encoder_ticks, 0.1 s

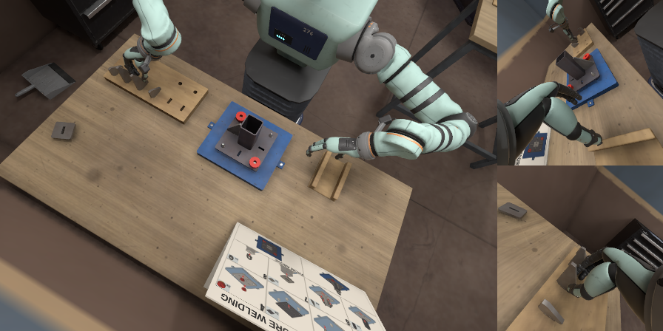R joints 132 84 -121 124 -140 113 -62, 489 -354 70, 21 0 -98, 0 -100 0, 18, tips 12 24 105, 18 55 105, 3 54 105. L joints 44 85 -6 121 138 -89 4, 436 251 118, 0 0 -100, -34 94 0, 70, tips 13 2 105, 18 -81 106, 3 -81 105. Torso joints 142. Base. Camera 771 111 690, -32 -5 -95, -49 87 12
3547,2999,676,3458,451,3336,1346,18,12,24,105,18,55,105,3,54,105,2545,3014,1981,3428,3621,1035,2089,70,13,2,105,18,-81,106,3,-81,105,142,0,0,2048

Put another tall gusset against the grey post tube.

3537,2999,676,3460,447,3329,1356,18,12,24,105,18,55,105,3,54,105,2545,3014,1981,3429,3622,1035,2090,70,13,2,105,18,-81,106,3,-81,105,142,0,0,2048
